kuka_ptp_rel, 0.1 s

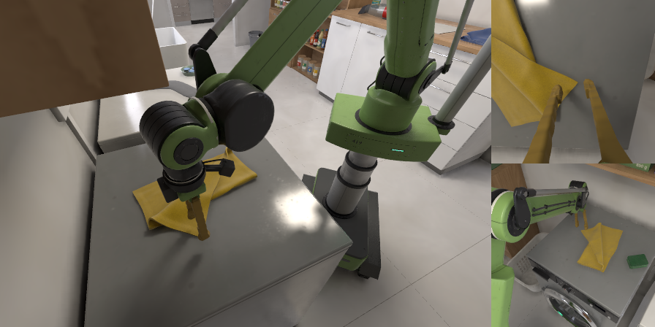R joints 31 40 123 -3 89 6, 732 -429 54, -4 -6 -100, 59 80 -7, 44. Torso joints 208. Camera 943 -226 496, -67 -27 -69, -36 93 -1

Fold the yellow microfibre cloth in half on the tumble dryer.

PTP_REL {A1 -0.04, A2 0.61, A3 0.61, A4 -0.04, A5 0.10, A6 0.28}
